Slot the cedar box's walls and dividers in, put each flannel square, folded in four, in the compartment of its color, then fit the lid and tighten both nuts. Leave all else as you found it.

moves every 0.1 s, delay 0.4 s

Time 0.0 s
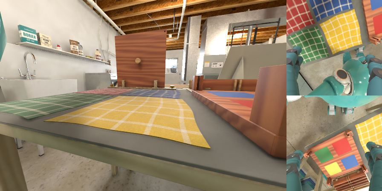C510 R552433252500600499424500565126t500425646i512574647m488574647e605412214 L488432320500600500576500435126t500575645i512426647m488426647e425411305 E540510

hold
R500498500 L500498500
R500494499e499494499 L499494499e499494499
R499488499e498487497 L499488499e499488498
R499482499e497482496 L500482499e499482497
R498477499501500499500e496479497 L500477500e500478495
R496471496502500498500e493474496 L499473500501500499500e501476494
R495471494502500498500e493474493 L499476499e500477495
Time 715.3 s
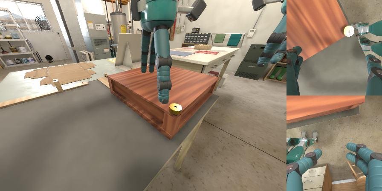C532 R575513316500600501583500556050t500466646i512533647m488533647e616420265 L500521304500600500516500401126t500575646i512426646m488426647e437457263 E470532

hold
Rt500496500i500504500m500504500 L491499498500498500500
Rt500488500i500512500m500512500 L480498495500496500500
Rt500480500i500520500m500520500 L469497491500494500500
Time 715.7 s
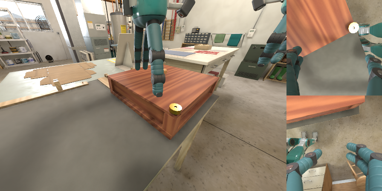C532 R575513316500600501583500556050t500466646i512533647m488533647e616420265 L498520305501600500520499402126t500575646i512426646m488426647e436457262 E470532

Rt500477500i500525500m500525500 L462496488500493500500
Rt500474499i500522500m500525500 L459495487499493500500
Rt500481500i500521499m500522499 L460494487499493500500
Ri500514499 L459495487500492500500
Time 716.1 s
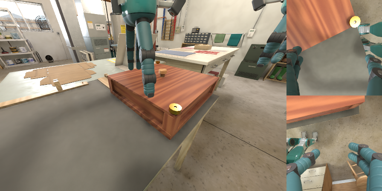C532 R575513316500600501583500556072t500454646i512544647m488544647e616420264 L490519303501600500525500403126t500575646i512426646m488426647e428456260 E470532

Rt500495500 L460496488500492500500
Rt500495499 L461496487499492500500
Rt500498499 L463496484499493501500
L464498480499494501500
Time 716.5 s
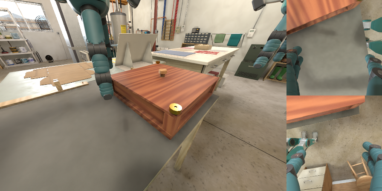C532 R575513316500600501583500556126t500428646i512572647m488573647e616420264 L472517297501600500536500407126t500575646i512426646m488426647e411454252 E470532

L464499478500494500500
L465500476500494500500e472495468
L467500474499495500500
L468499474499495500500
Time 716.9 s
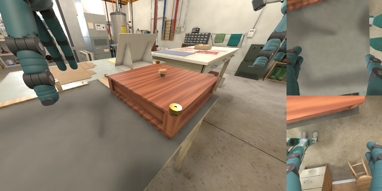C532 R575513316500600501583500556126t500425645i512574646m488574646e616420264 L455515290500600500546499411126t500575646i512426646m488426647e398453241 E470532

L467500474499495500500
L470500477500495500500
L474499480500496500500
L481500484499497500500
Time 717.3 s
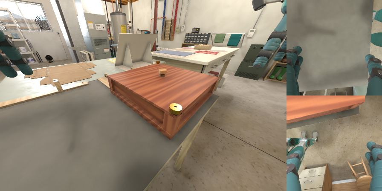C532 R575513316500600501583500556126t500425645i512574646m488574646e616420264 L440515279501600500554499416126t500575646i512426646m488426647e386452226 E470532

L486500488499498501500
L492500494
L498500498
hold
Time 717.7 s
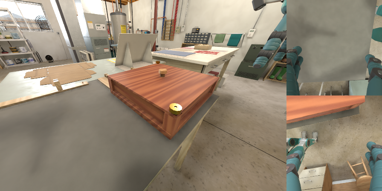C532 R575513316500600501583500556126t500425645i512574646m488574646e616420265 L429515270501600500559499419126t500575646i512426646m488426647e379452213 E470532

hold
hold
hold
hold
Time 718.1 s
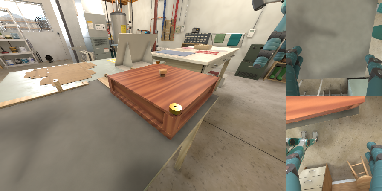C532 R575513316500600501583500556126t500425645i512574646m488574646e616420265 L427515268500600499559499420126t500575646i512426646m488426647e378451211 E470532

hold
hold
hold
hold
